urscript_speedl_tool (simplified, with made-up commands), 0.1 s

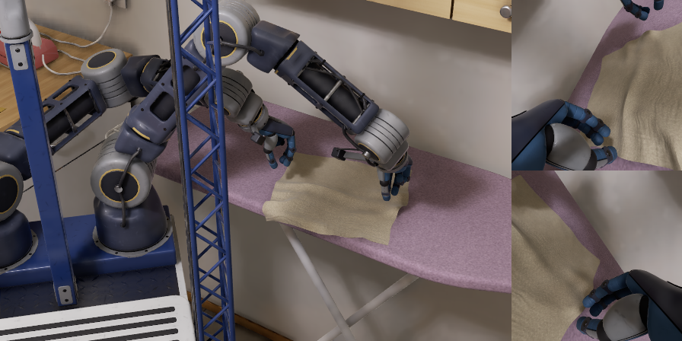R 235 957 1362, 0 100 0, 45 0 89, 10, tips 13 28 104, 20 51 106, 5 51 106, -8 34 55. L 25 956 1479, 0 100 0, -84 0 -54, 11, tips 13 -28 104, 20 -51 105, 5 -51 105, -8 -34 55. Camera 1906, -1 55 83, 100 3 0

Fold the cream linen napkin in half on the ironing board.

right: speedl(in_tool([0.037, 0.188, 0.003, 0.00, 0.00, 0.00]), a=5)
right: rq_move(222)
right: set_thumb([0.000, 0.000, 0.000])
right: set_index([0.000, 0.000, 0.000])
right: set_middle([0.000, 0.000, 0.000])
right: set_ring([0.000, 0.000, 0.000])
left: speedl(in_tool([-0.081, -0.130, -0.004, -0.04, 0.00, -0.67]), a=5)
left: rq_move(220)
left: set_thumb([0.000, 0.000, 0.000])
left: set_index([0.000, 0.000, 0.000])
left: set_middle([0.000, 0.000, 0.000])
left: set_ring([0.000, 0.000, 0.000])
